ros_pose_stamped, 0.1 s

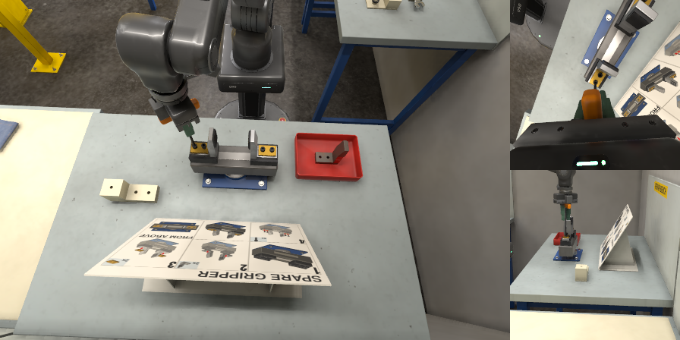R 518 -146 230, 0 0 -100, 84 54 0, 17. Camera 830 9 719, -39 1 -92, -1 100 2
pose: {position: {x: 0.5177, y: -0.1457, z: 0.2297}, orientation: {x: -0.480, y: -0.877, z: 0.001, w: 0.002}}
gripper: {position: 0.0169}

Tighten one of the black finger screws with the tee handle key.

pose: {position: {x: 0.5185, y: -0.1461, z: 0.2297}, orientation: {x: -0.250, y: -0.968, z: 0.001, w: 0.002}}
gripper: {position: 0.0003}
